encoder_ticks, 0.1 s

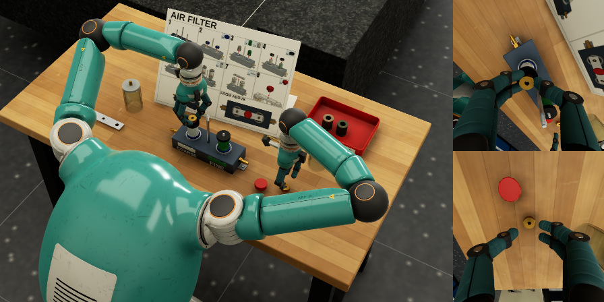R joints 128 95 -87 134 107 -84 65, 383 -254 896, 0 0 -100, 100 0 0, 33, tips 0 -25 145, 12 25 147, -12 24 147. L joints 128 56 -68 116 -69 96 60, 398 59 964, -1 0 -100, 85 -52 0, 13, tips 0 15 144, 12 -14 145, -12 -16 146. Torso joints 355. Base. Camera -653 -660 2337, 55 32 -77, 50 -86 0
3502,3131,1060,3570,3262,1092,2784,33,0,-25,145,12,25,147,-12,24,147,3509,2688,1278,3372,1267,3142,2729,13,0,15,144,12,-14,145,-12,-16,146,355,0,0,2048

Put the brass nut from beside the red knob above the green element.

3502,3131,1060,3571,3262,1092,2785,32,0,-25,145,12,24,146,-12,25,146,3476,2673,1325,3374,1255,3177,2413,0,0,11,142,12,-11,144,-12,-13,145,355,0,0,2048
